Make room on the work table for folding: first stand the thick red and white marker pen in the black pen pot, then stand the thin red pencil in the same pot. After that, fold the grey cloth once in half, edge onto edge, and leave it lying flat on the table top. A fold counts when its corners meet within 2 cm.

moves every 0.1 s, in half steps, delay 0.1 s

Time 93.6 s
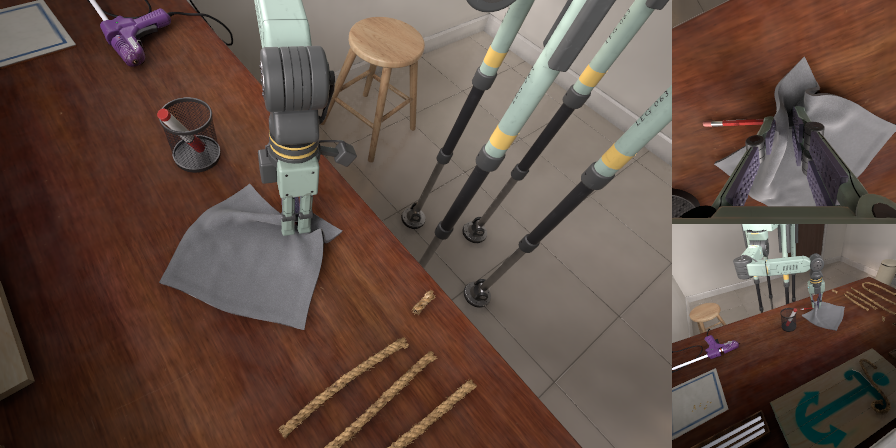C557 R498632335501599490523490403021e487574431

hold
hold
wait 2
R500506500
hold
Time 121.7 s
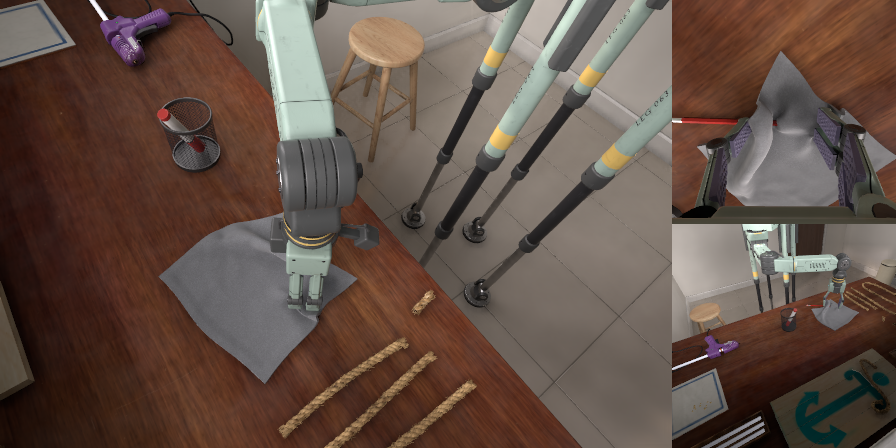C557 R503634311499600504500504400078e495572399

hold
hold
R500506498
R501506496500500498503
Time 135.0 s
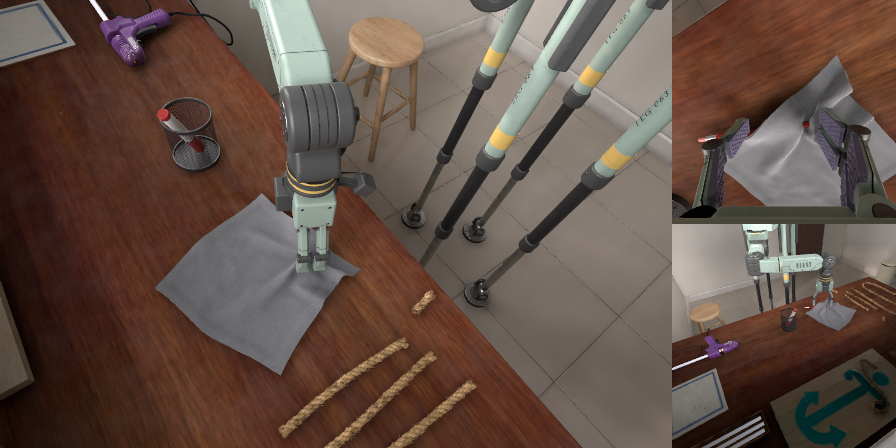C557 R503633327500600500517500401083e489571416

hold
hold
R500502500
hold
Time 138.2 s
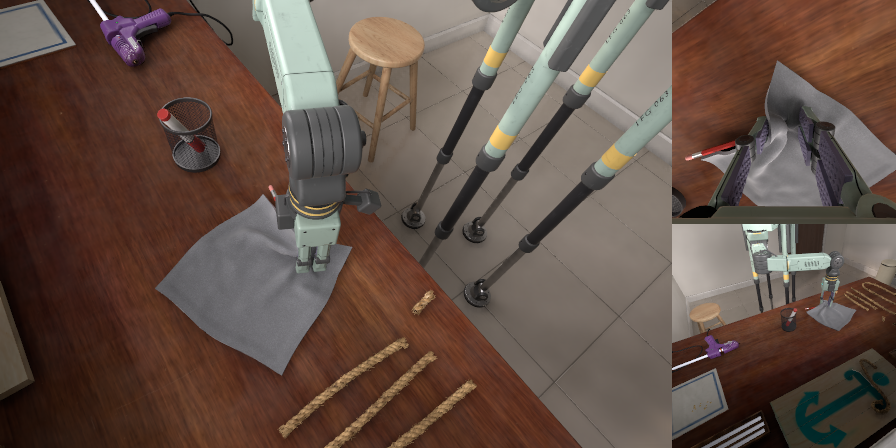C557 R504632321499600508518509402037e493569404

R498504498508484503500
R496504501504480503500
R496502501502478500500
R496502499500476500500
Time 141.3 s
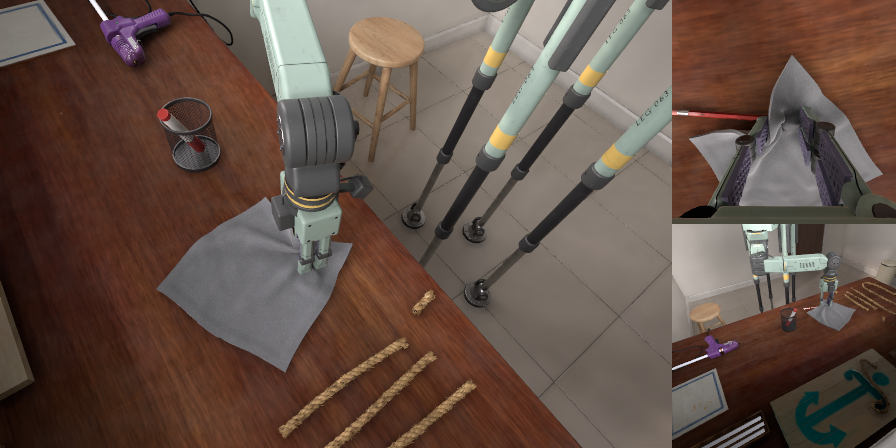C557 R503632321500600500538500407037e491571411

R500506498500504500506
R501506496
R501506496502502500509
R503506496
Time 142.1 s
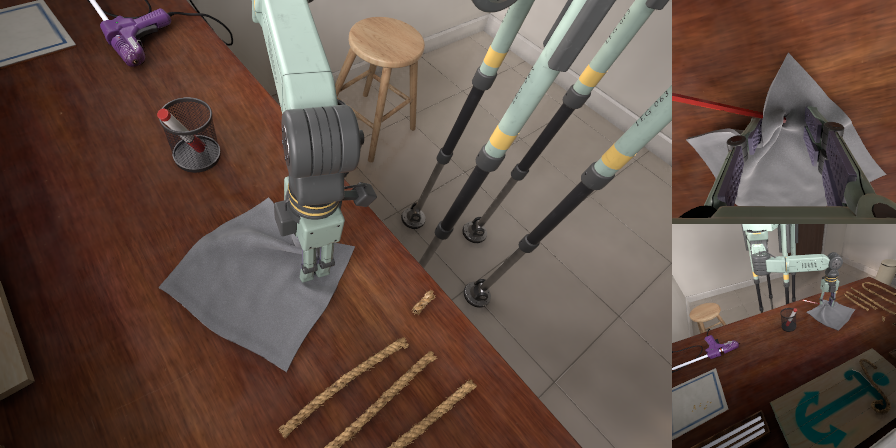C557 R504633320499600502536502407053e491571408

R503508496500500500504
R503508496
R503506496502500500504
R503506496
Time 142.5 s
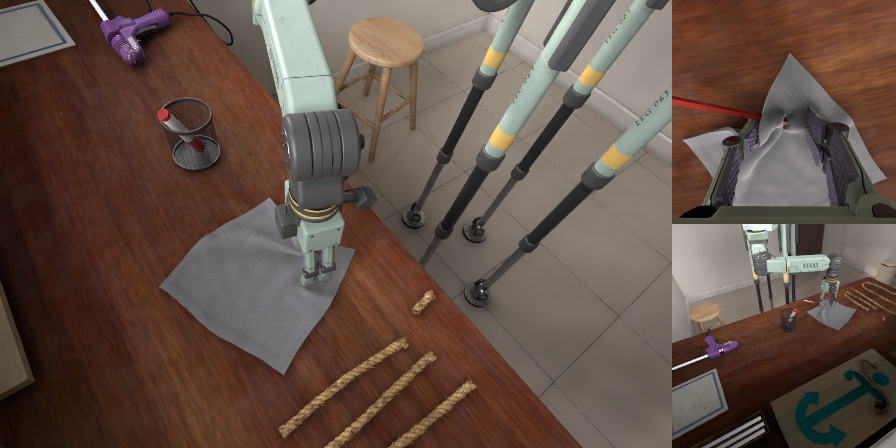C557 R504634319499600502536502407060e492571407

R501508494502500500504
hold
hold
hold
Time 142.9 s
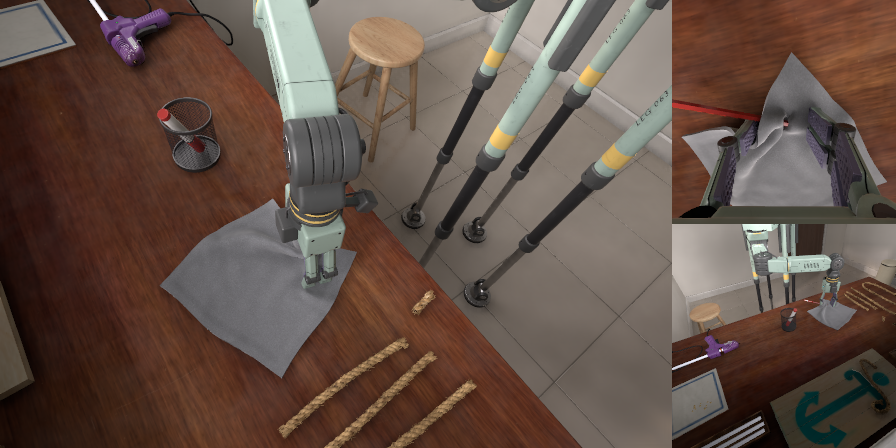C557 R504634318499600503536503407063e492571406

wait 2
R500502500500500500495
R500502500500500500490
R500498500
R500496502
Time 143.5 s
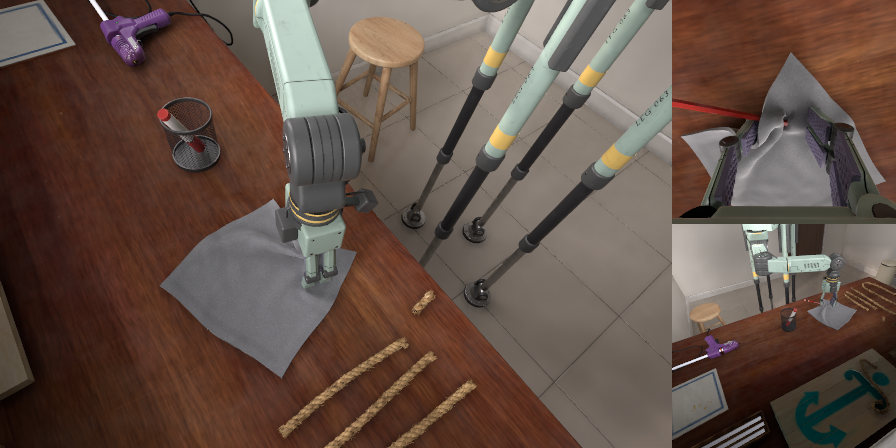C557 R504634318499600502536502407056e492571407

R500492502
R500484500502500500509
R500482500
R500482500500500500515
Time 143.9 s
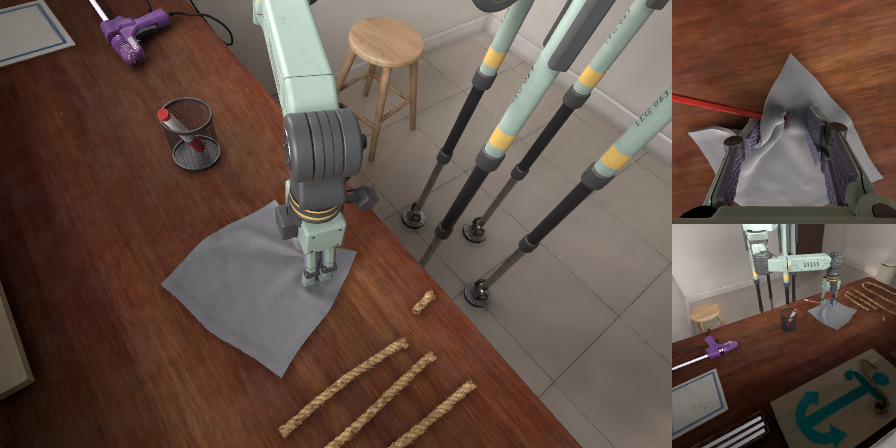C557 R504631318499600503536503407057e492570406

R500486500
R500490500
hold
R500498500
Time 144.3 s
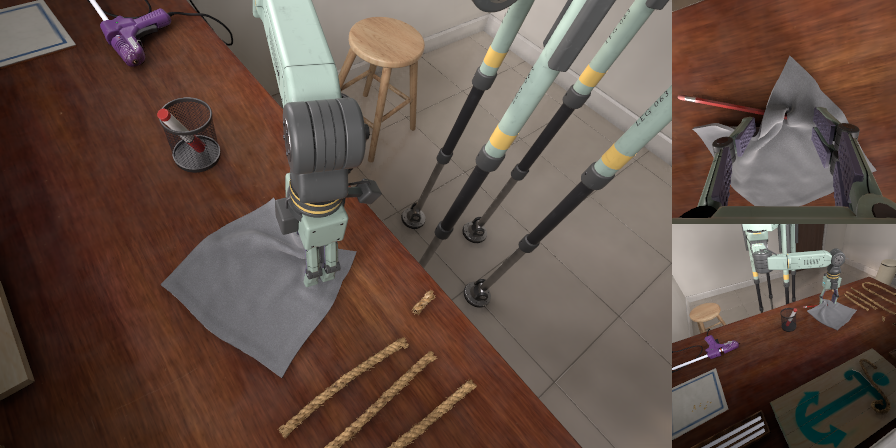C557 R504629318499600503536503407070e492568406

hold
hold
hold
R500500500500502500500
R500500500500506500500
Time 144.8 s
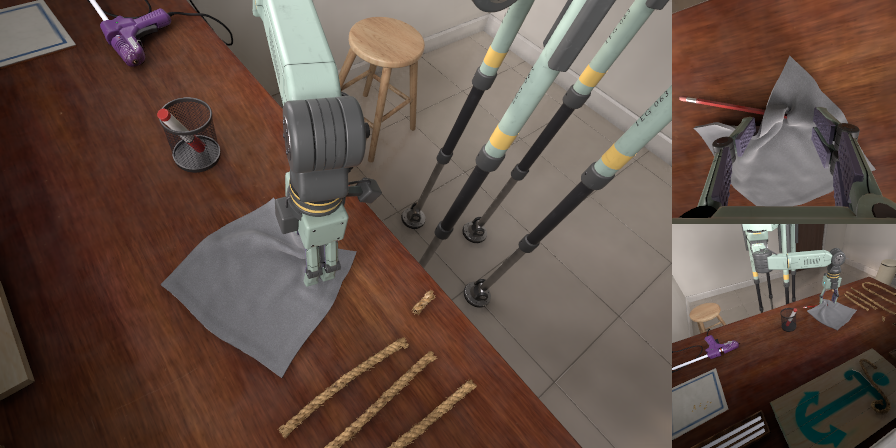C557 R504628318499600503535503407070e492568406

R500500502502508502500
R502502502502512502500
R502504500502514500500
R502504500502516500500
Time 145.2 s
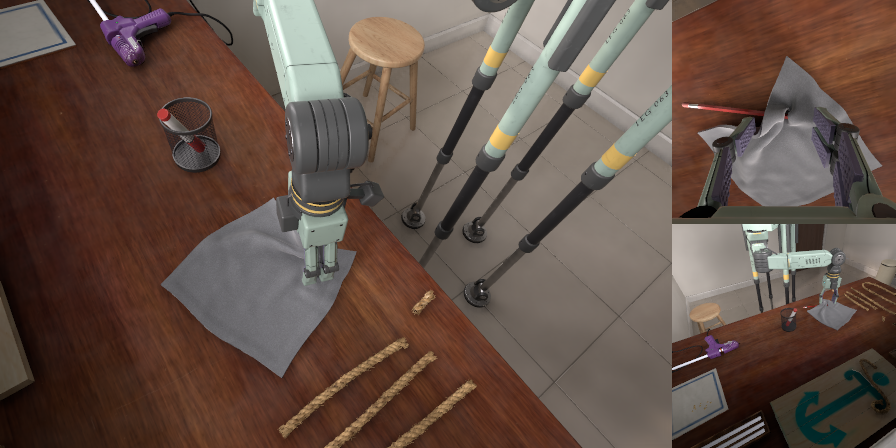C557 R504629319499600504527504404070e492568406

R502506502502512500500
R504508503500508500500
R504512503500504500500
R502514502
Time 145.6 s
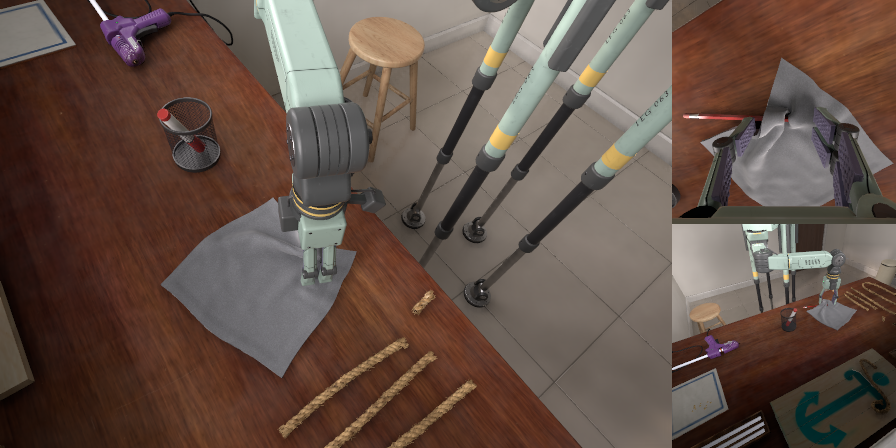C557 R505631319499600505520505402070e492569406

R502512500
R502508500
R502504500
R500502500
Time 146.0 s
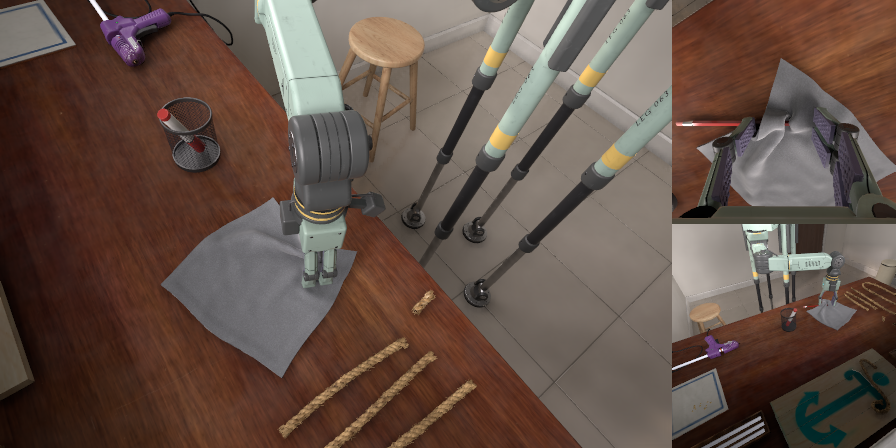C557 R505632319499600505521505402070e492569406

hold
hold
hold
R500500498500500500493
R501498496500500500490
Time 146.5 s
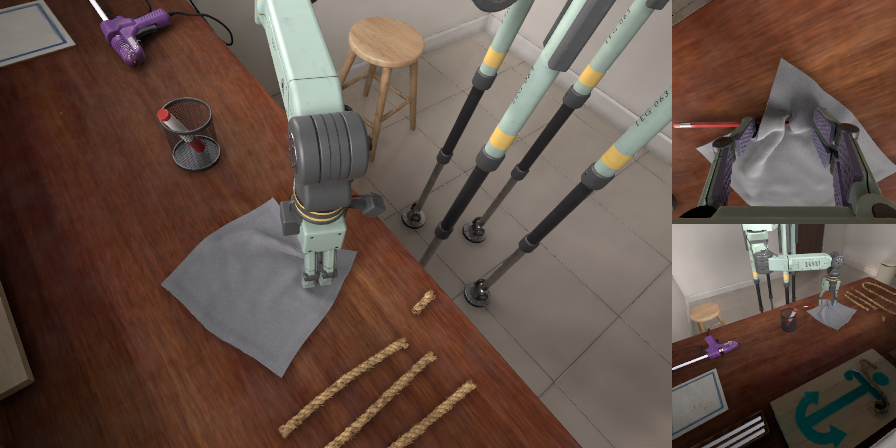C557 R505633319499600505521505402070e492570406

R501498494
R501500494502500500490
R501502494
R501502496
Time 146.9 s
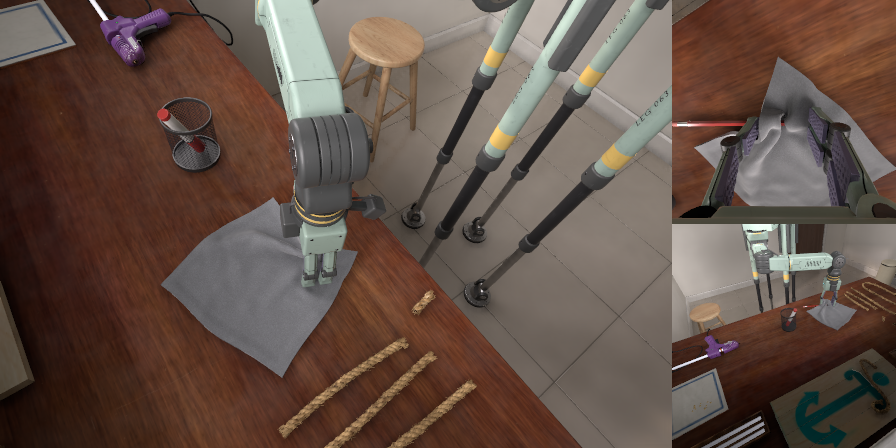C557 R506632318499600506521506402054e493569404

hold
hold
R500502500
R500504500
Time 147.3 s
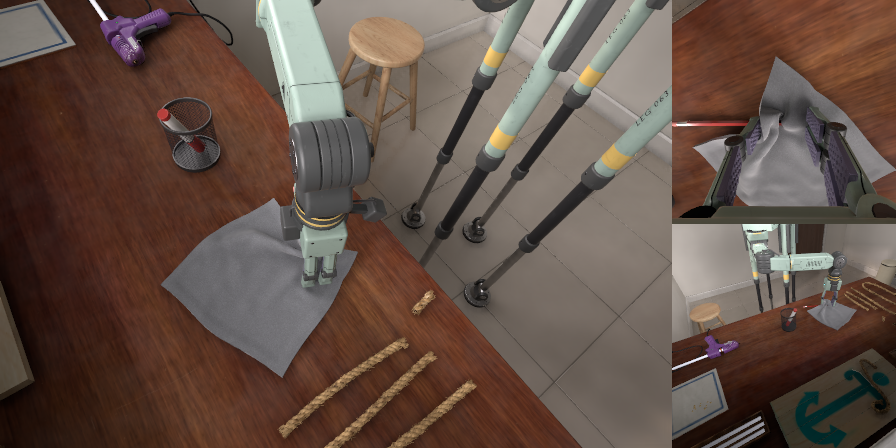C557 R506633318498600506521506402054e493569404

R500506500
R500506500
R500508500
hold
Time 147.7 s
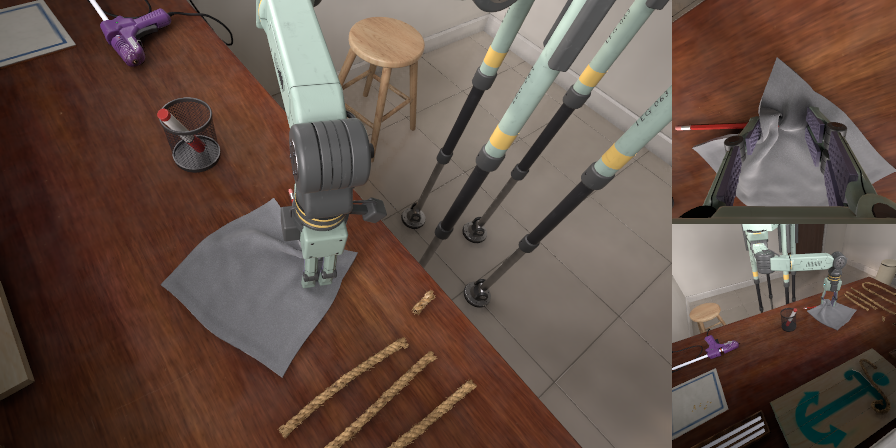C557 R506633318498600506521506402054e493570404

hold
hold
hold
hold
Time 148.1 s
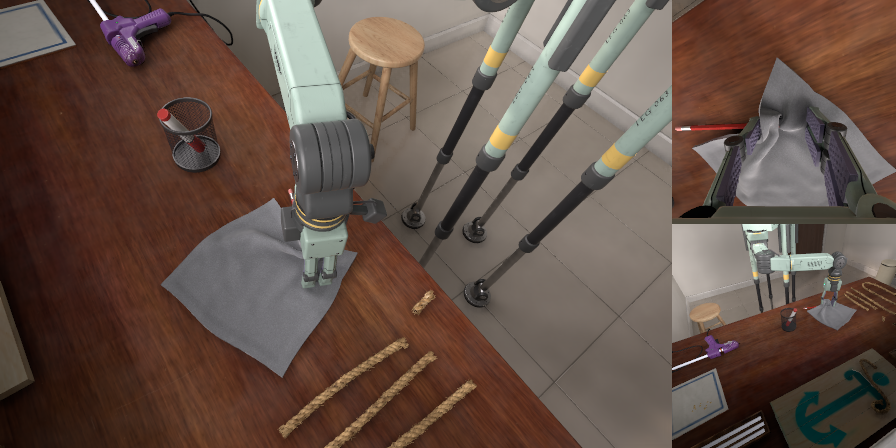C557 R506633318498600506520506402054e493570404

hold
hold
hold
hold
hold
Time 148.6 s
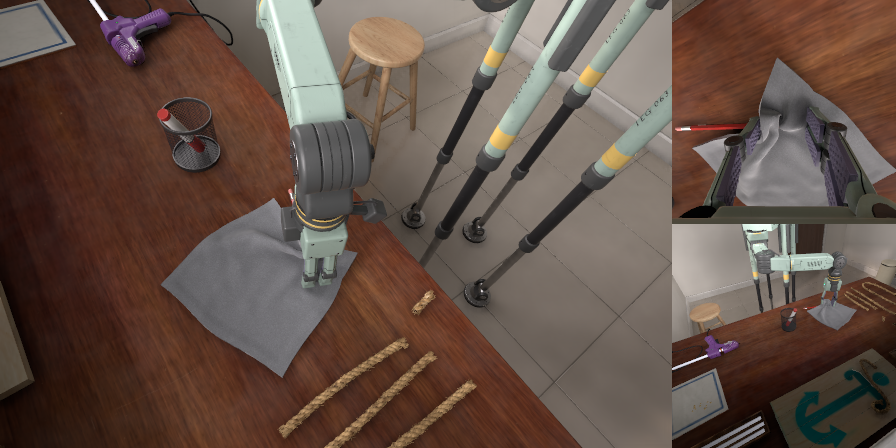C557 R506633318498600506520506402054e493570404

hold
hold
hold
R500508502
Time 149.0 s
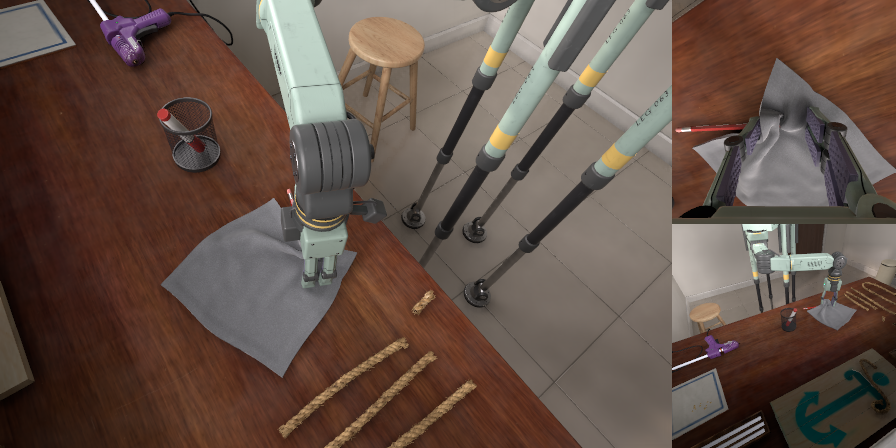C557 R506633318498600506520506402054e493570404

R499508504500500500505
R497506506500500500500
R497506506500500500507
hold
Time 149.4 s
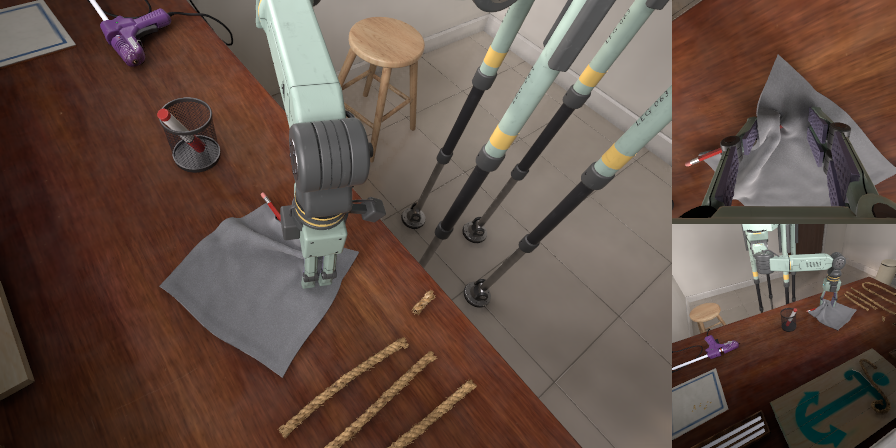C557 R505634319498600505521505402062e493570405

R499506504500500500504
R499506504
R497506504500500500504
R497508504
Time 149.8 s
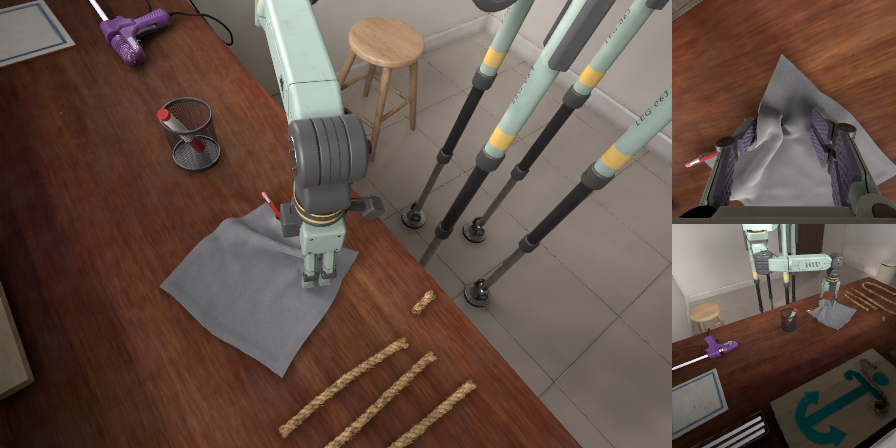C557 R505634319499600504521505402069e492570406

R499506504500500500504
R499506506
R497508504502500500504
R497508504502500500500
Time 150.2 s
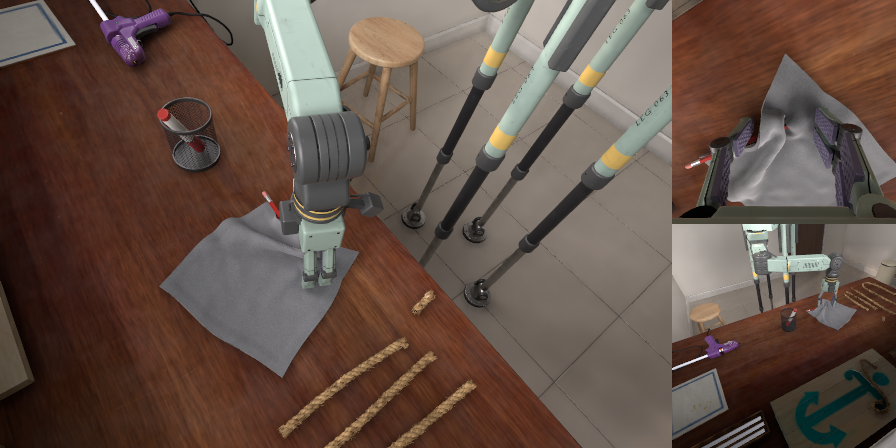C557 R505634320499600504521504402077e492570407

R499506504500500500504
R497508506
R497506504502500500503
R500506502
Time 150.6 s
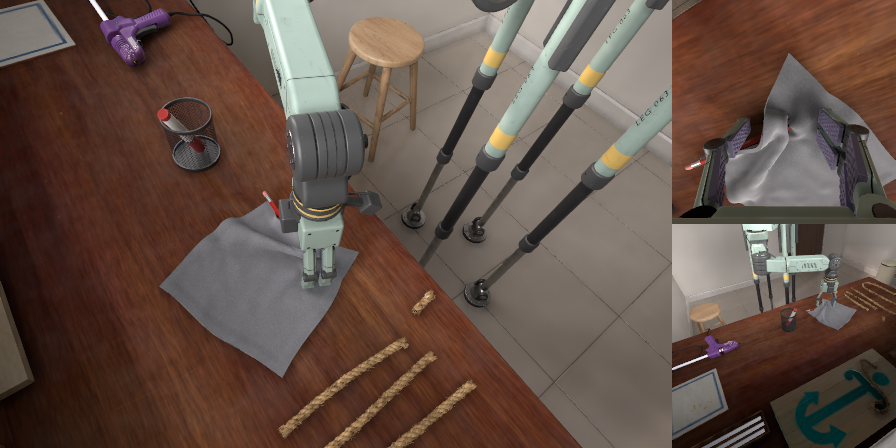C557 R505635321499600503521503402084e491571409

hold
R500506500
hold
hold
R500502500500500500503
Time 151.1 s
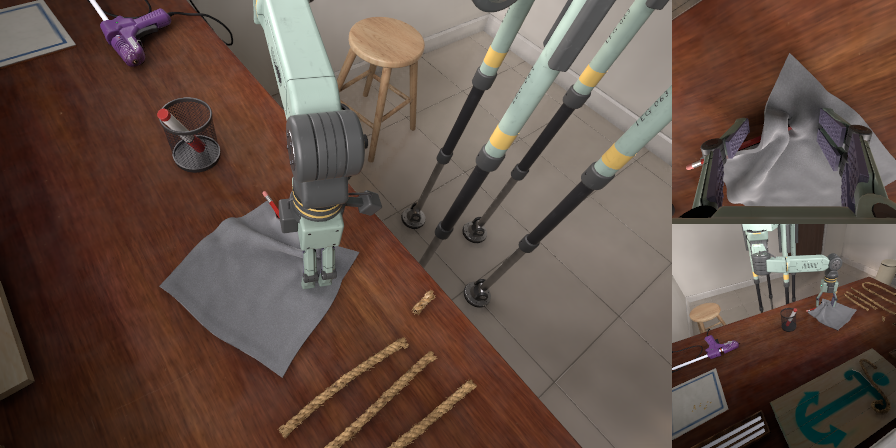C557 R505635321499600503521504402084e491571408

R500502502502500500495
R500498502
R500492500502500500489
R500486500
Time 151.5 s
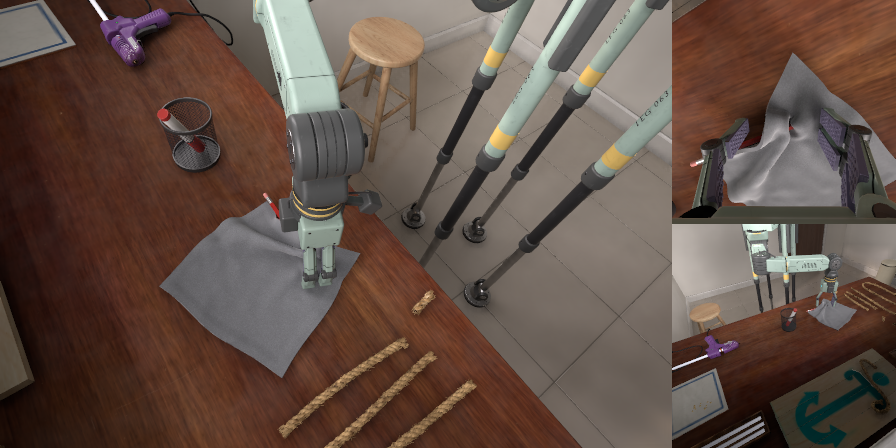C557 R505634321499600504521504402077e491570408

R500480500500500500496
R500474500
R500472500500500500496
R500476500
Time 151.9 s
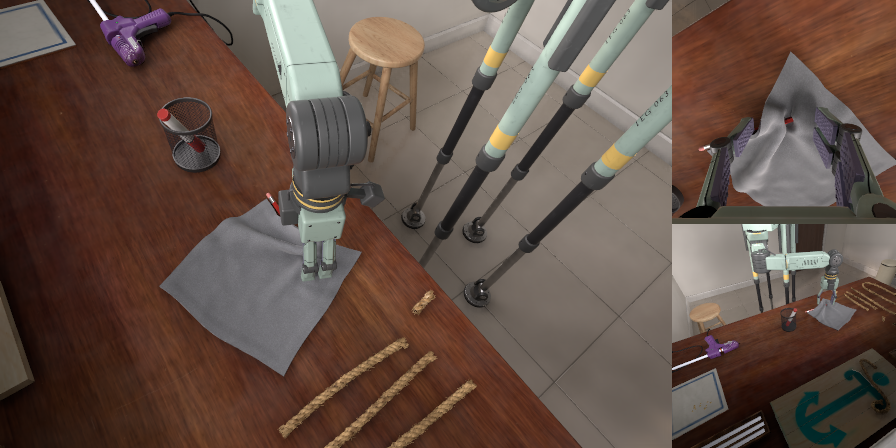C557 R505629321499600504521504402070e492568409

R500482500
R500490500
R500496498
hold
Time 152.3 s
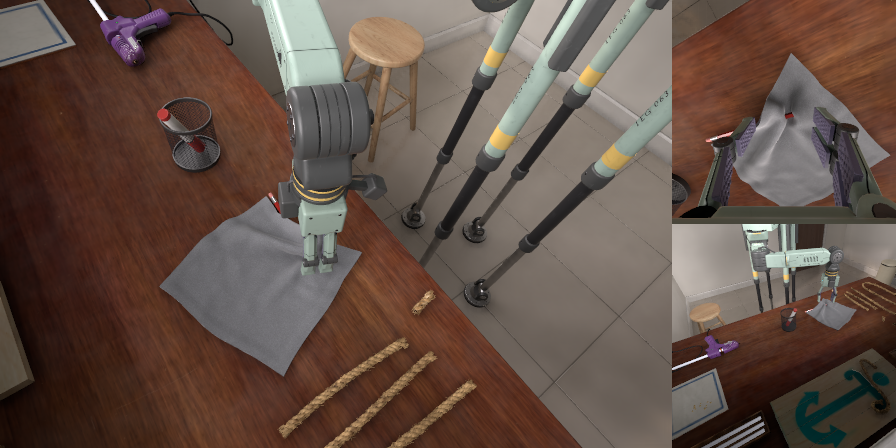C557 R505626321499600504521504402070e492566408

hold
R500500500500506500504
R500502502500512500503
R500502502500518500500
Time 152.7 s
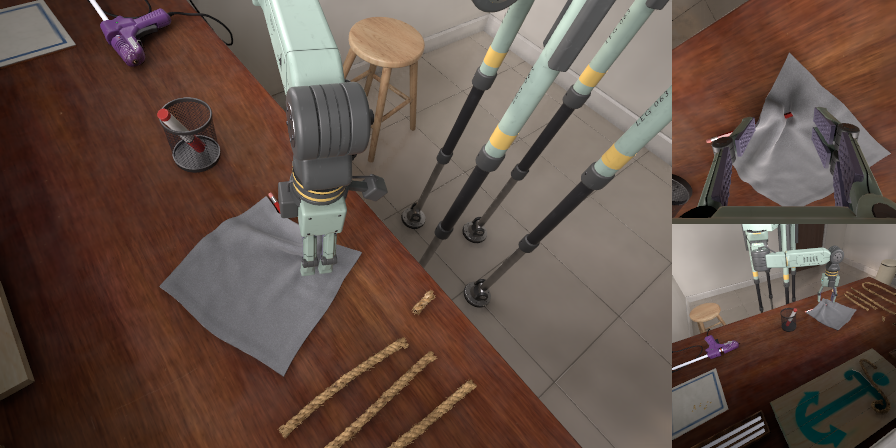C557 R505626321499600504516504401073e492566408

R500500502500524500500
R498500502500532500503
R498500502500536500505
R498500502498536502500
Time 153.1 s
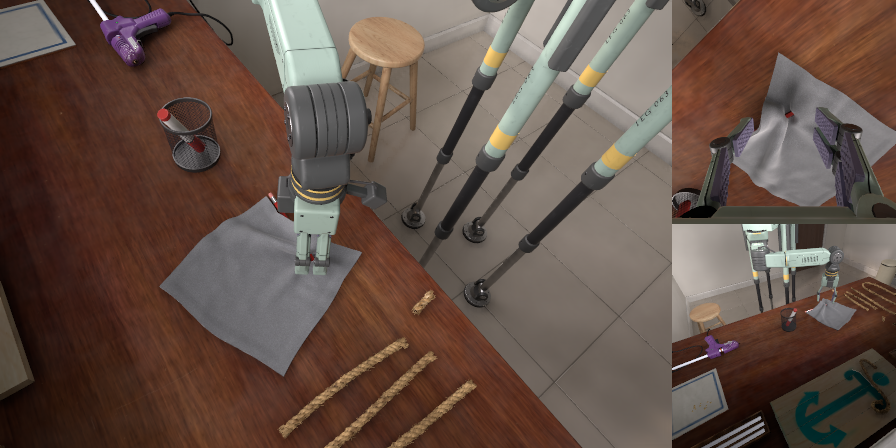C557 R504626322500600504494504400078e492566409

R499500504498536502500
R499500504500536500500
R498502502500536500505
R498502502500536500500
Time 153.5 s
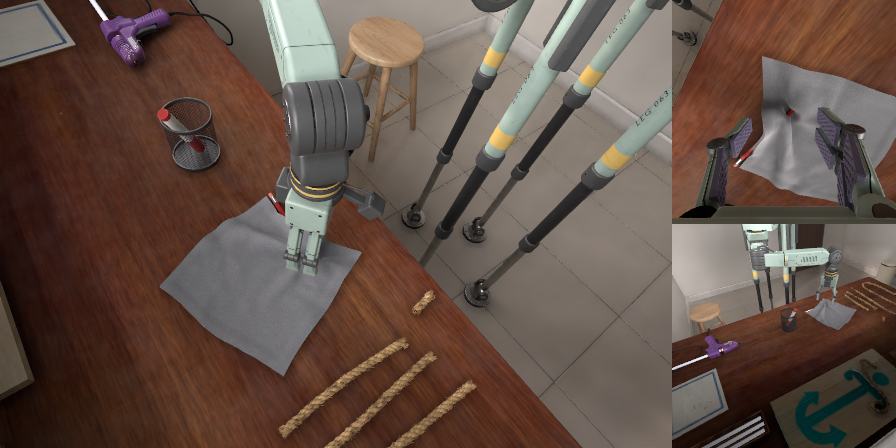C557 R504626322500600503467503406081e491565410

R497500504498536500504
R498500502498536502500
R500500502500536502503
R500500502500534500500
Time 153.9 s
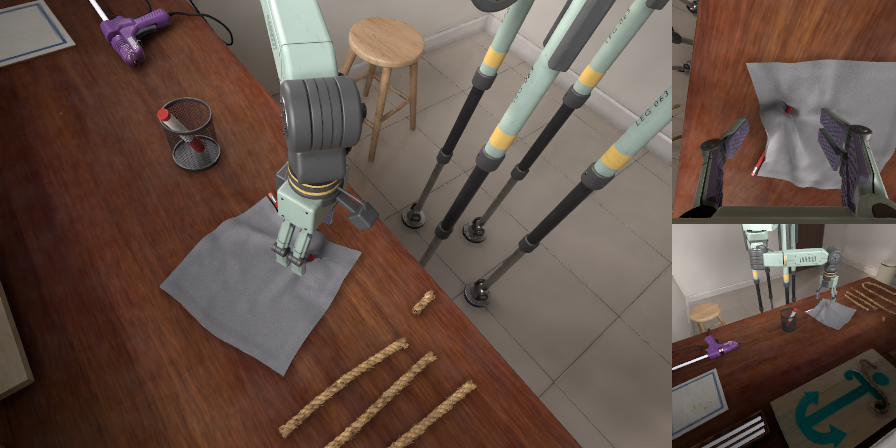C557 R504626323500600502442502419087e491564411

R498500502498534500500
R498502502498536500500
R500502502500536500505
R500500502500536500500
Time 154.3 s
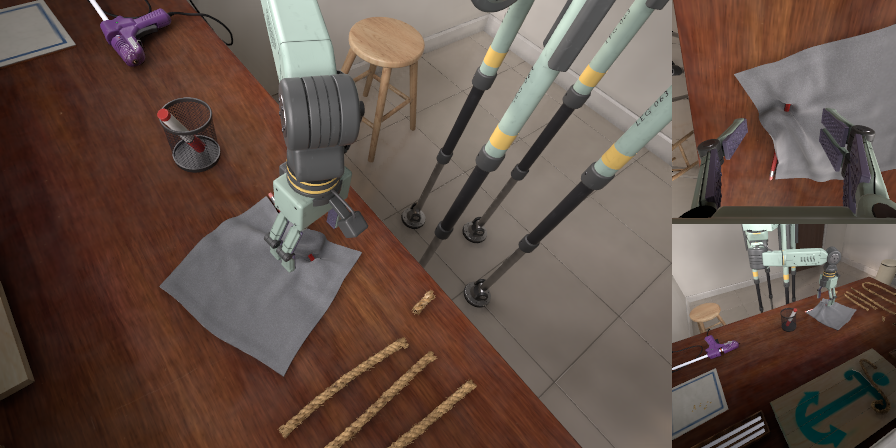C557 R503627323501600502422502437091e491564412

R500500502498536500504
R498502502498536502500
R498502502500536502500
R500500502500536500500
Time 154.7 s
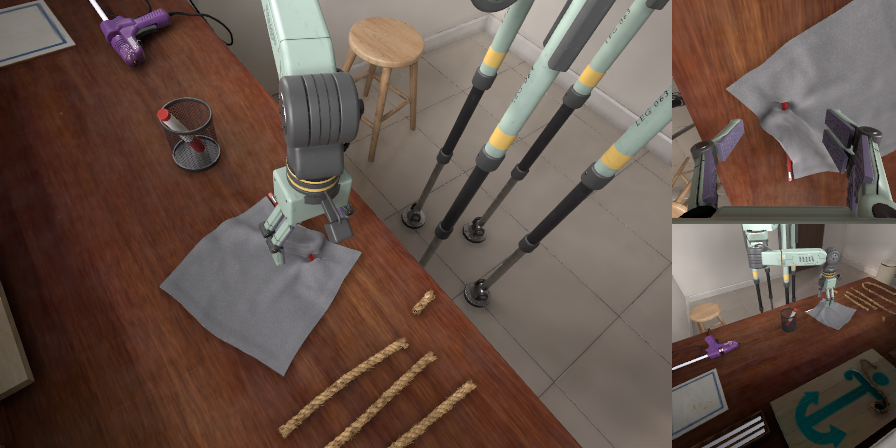C557 R503627324500600501408500461095e491563413

R499500504500536500504
R497502504500536500500
R498502502500536500504
R500502502500534500500
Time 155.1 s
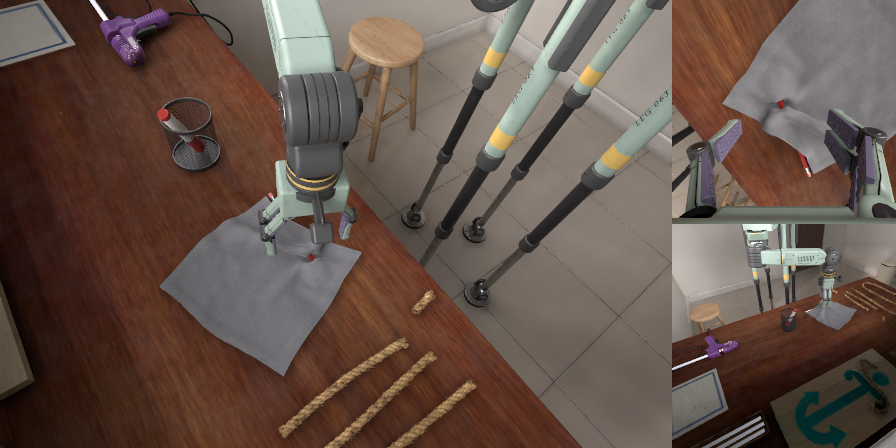C557 R503627324500600501401500488101e491562414

R500500502500534500500
R500502502500536500500
R498502502500536500504
R498502502500536500500
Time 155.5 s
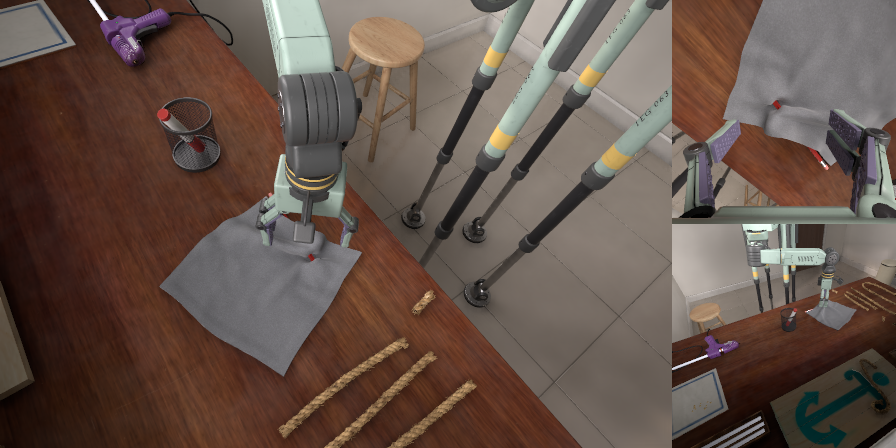C557 R503628325500600500401500515105e491561414

R500502502500536500503e497504504
R500504502500536500500
R500504502500536500500
R497502504500536500500
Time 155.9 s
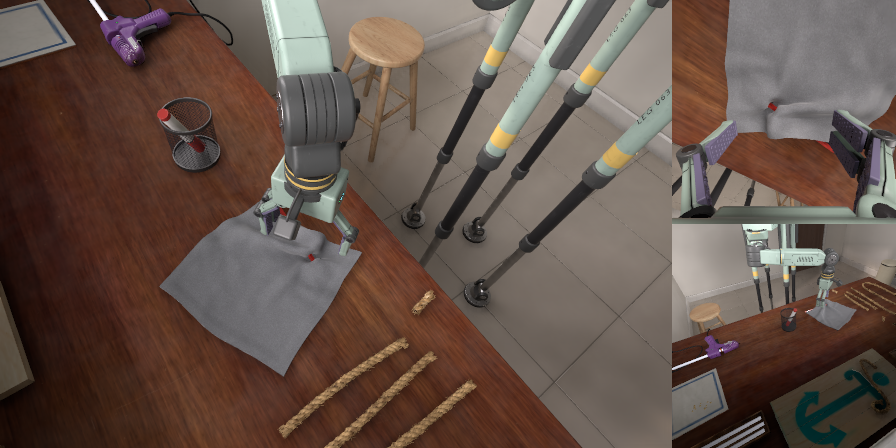C557 R503628325501600500409500541108e491561414

R497502504500536500504
R500502502500536500500
R500502502500536500503
R500502502500536500500
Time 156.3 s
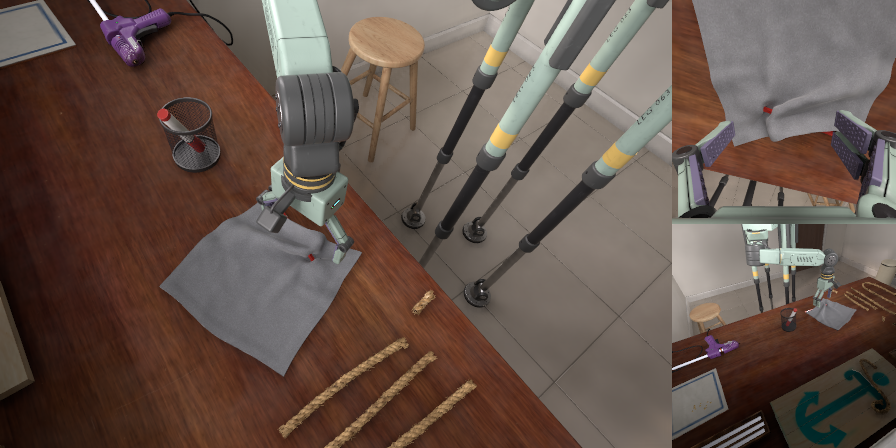C557 R502629326501600500424500565113e491560415

R500504502500536500500
R498504502500532500500
R498502502500526500503
R500502502500520500500
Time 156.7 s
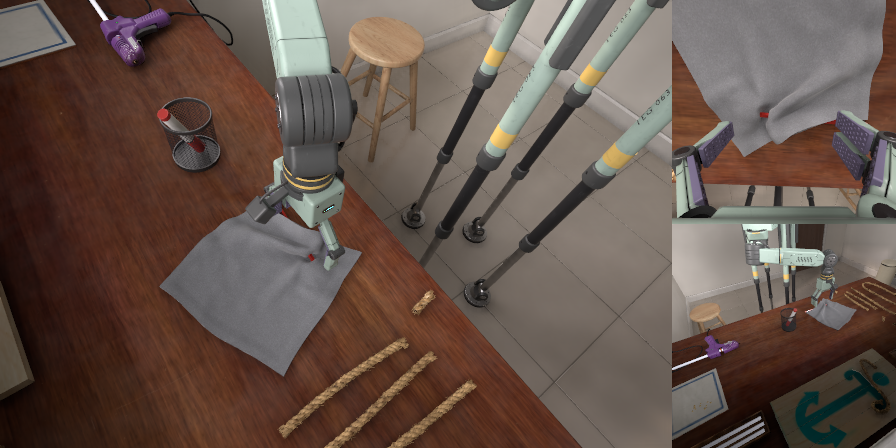C557 R502629326501600500442500581116e491559415

R500502502500514500500
hold
R500500500500502500500
hold
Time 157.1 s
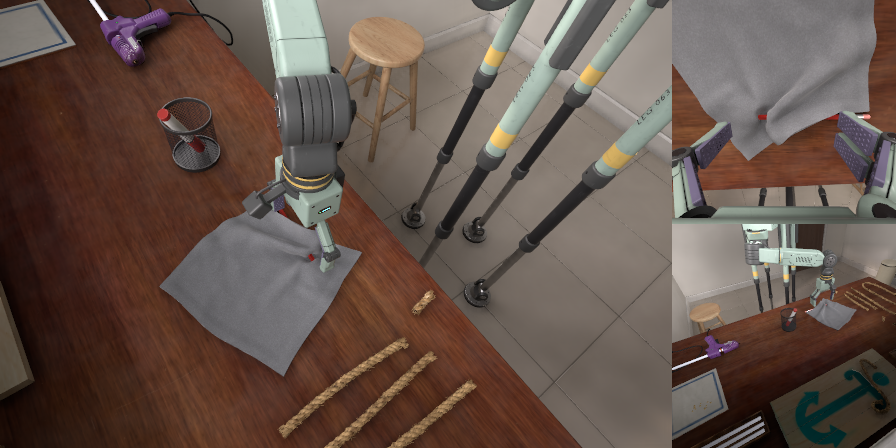C557 R502630326501600500448500585116e491559416

hold
R502500500500504500503
R506500499500508500503
R510502500500512500497
R514504498500516500493
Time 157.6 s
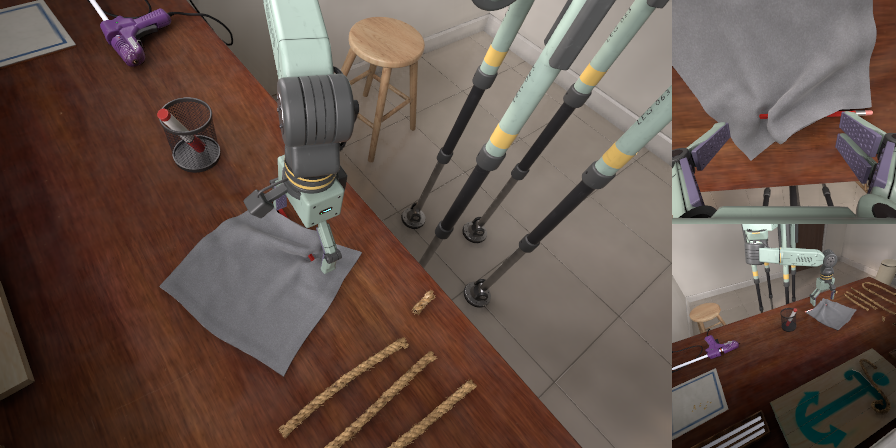C557 R503630326501600500452500588119e491559415

R514508498502522500500
R514508498502524500496
R512510500500524500500
R510510500500524502500
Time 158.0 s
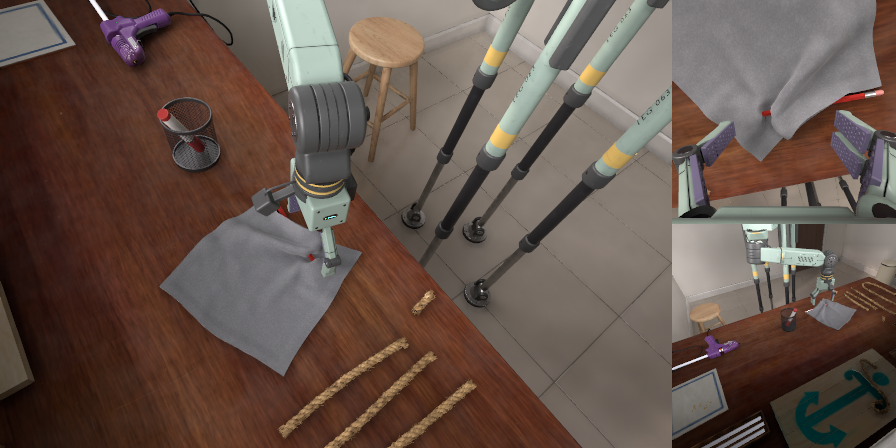C557 R506631326500600501468500595111e491558414

R508512499502524500500
R504512499502522500497
R502512500
R500512502500504500500
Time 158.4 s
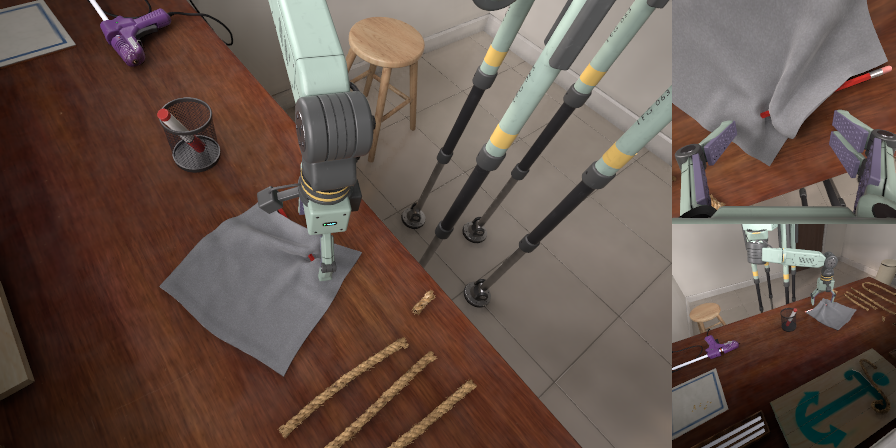C557 R507634326500600501482499598108e492558413

R500510502
R500508500
R500504500
hold
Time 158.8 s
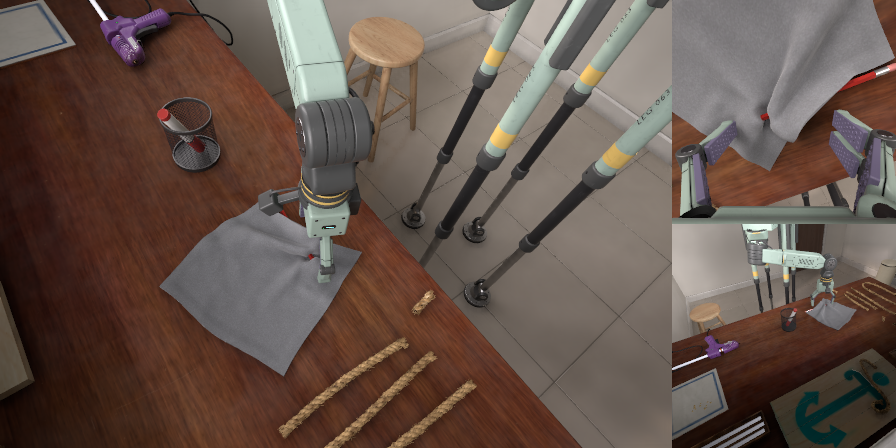C557 R507636326500600501483499598108e491559413

hold
hold
hold
R500502500
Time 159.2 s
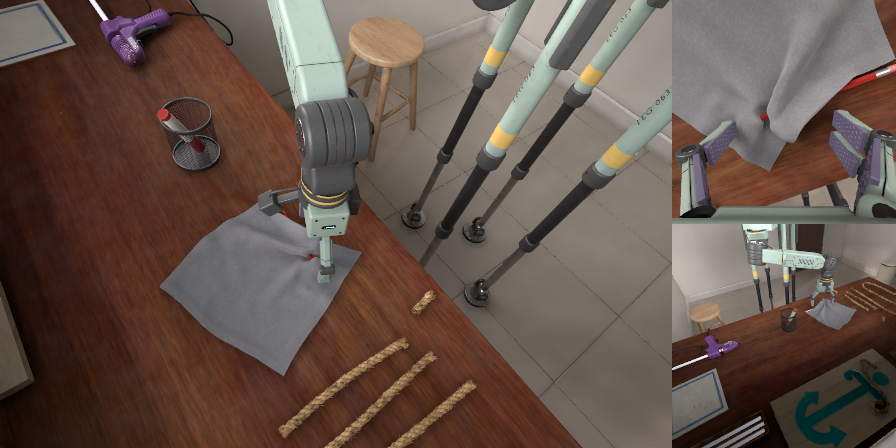C557 R507636326500600501483499598108e491559413

hold
R500504500
hold
R500502500
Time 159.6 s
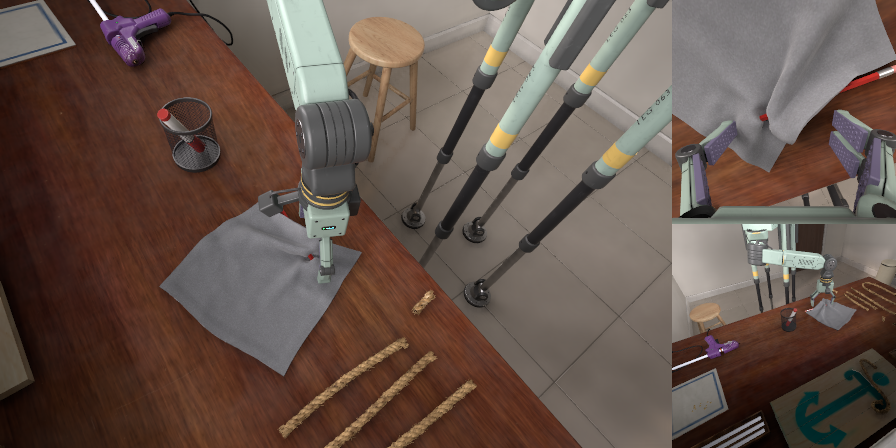C557 R507636326500600501483499598108e491560413

R500502500
R500504500500498500500
R498502498500496500500
R497500495500492500496
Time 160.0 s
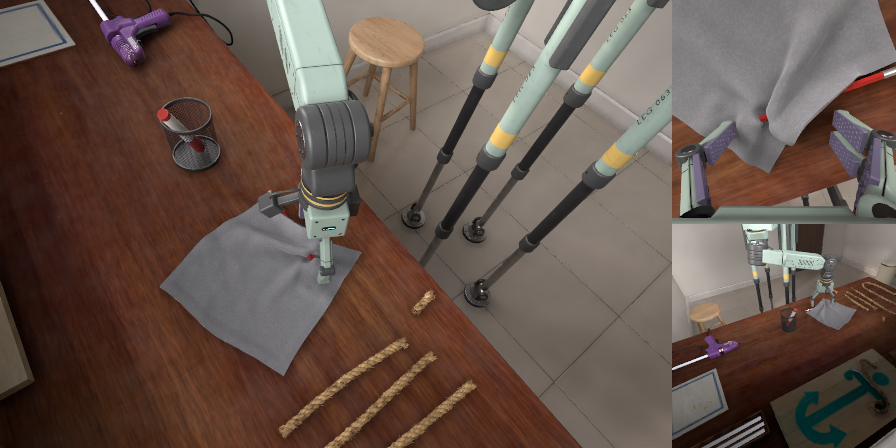C557 R507637326500600501481499598108e491560413

R497498493504490501500
R497498491506488501491
R497498493506488501500
R497498493506488503493
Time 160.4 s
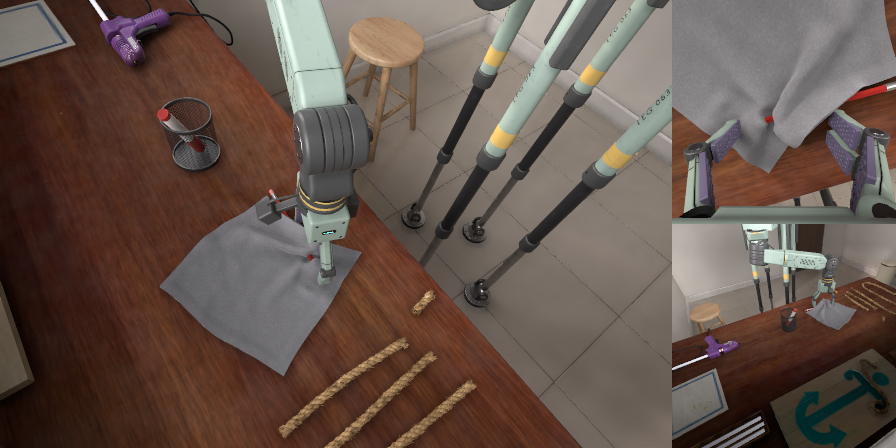C557 R506636324499600504473496596099e492560410

R497500493506488503500
R497502493504486501490
R499502494504486501500
R499502494504486501490
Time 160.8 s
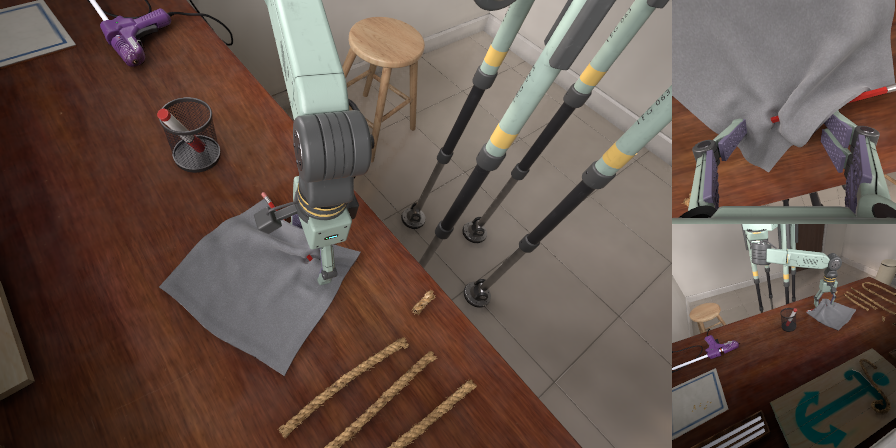C557 R506635322498600505464494593087e493560407

R497504495504486501500
R497504495502486500494
R499504494502488502500
R501502494504488503492
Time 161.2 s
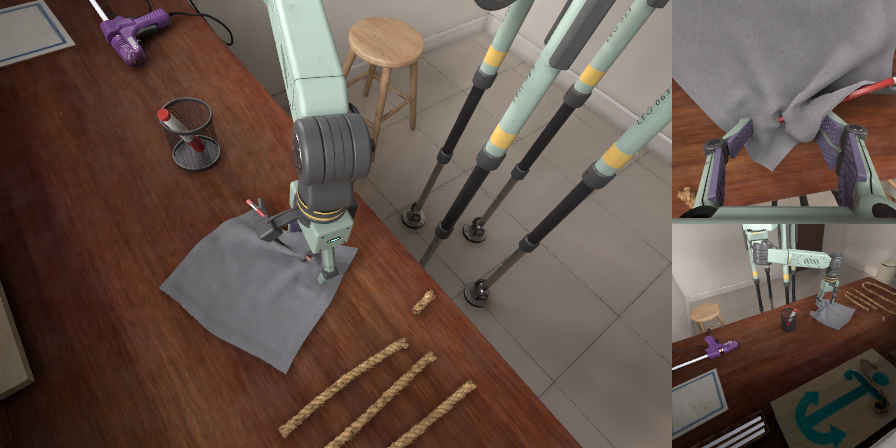C557 R505634321497600505455494589077e494560406

R501502494504488501500
R501504496504490501491
R501504496504492503500
R501502496504494503492
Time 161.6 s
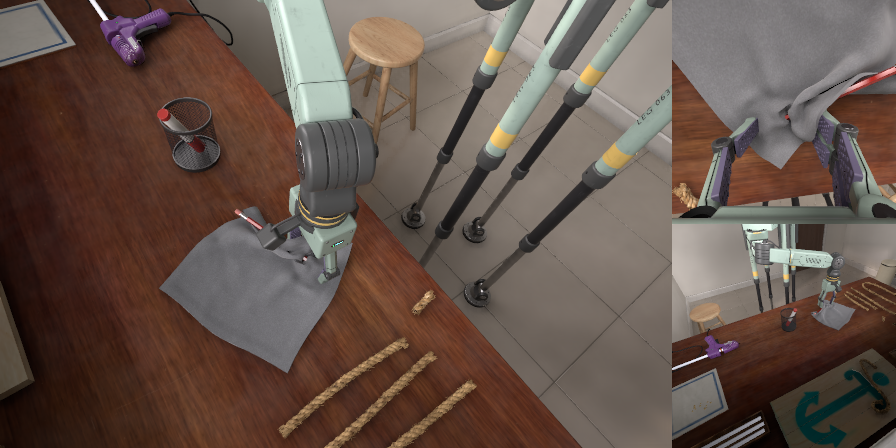C557 R506634319496600507448492585066e494560404

R501504496
R503504496504498501493
hold
R500504500
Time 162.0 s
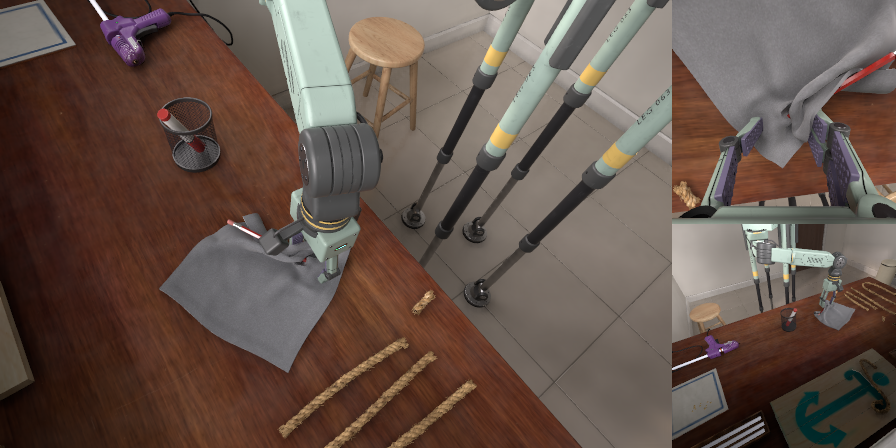C557 R506634318496600508447491584057e495560402

hold
R500504502
R500502502
hold
